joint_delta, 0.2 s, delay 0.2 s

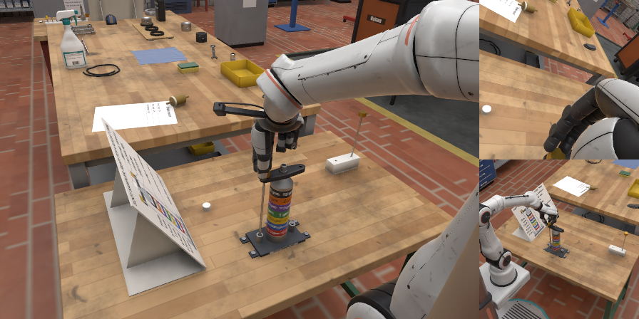R joints -5 -15 132 -40 38 39, 519 -3 255, 0 1 -100, 92 -39 0, 12, tips 22 50 176, 34 78 177, 9 89 178, -15 61 80, -31 60 72. Torso joints 505. Base. Camera -100 295 725, 78 -30 -55, -34 -94 3

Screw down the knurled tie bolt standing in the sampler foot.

R441540464346649734488t501524492i498492497m500487495r500500500l501499500 B500500500
